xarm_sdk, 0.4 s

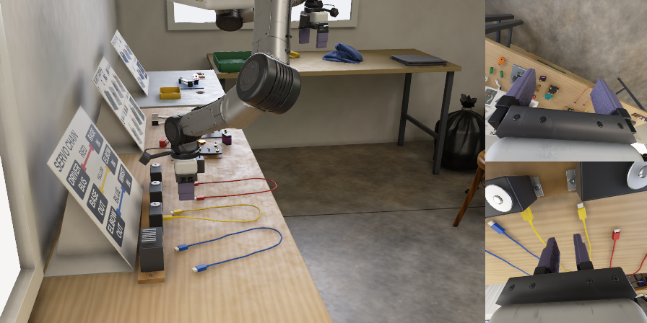R -172 -185 897, 0 0 -100, 30 95 0, 27. L 458 188 1182, 0 0 -100, 0 -100 0, 94. Base. Camera -618 -1353 1475, 43 82 -37, 89 -46 0
right.set_servo_cartesian([-172.5, -184.9, 896.8, 179.9, -0.2, 162.5])
right.set_gripper_position(243)
left.set_servo_cartesian([458.4, 188.5, 1182.1, -180.0, 0.0, 0.0])
left.set_gripper_position(850)
base.move(0.0, 0.0, 0.0)

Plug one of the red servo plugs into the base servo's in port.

right.set_servo_cartesian([-109.3, -119.2, 891.1, 180.0, -0.1, 164.9])
left.set_servo_cartesian([458.5, 188.7, 1182.2, -180.0, 0.0, 0.0])
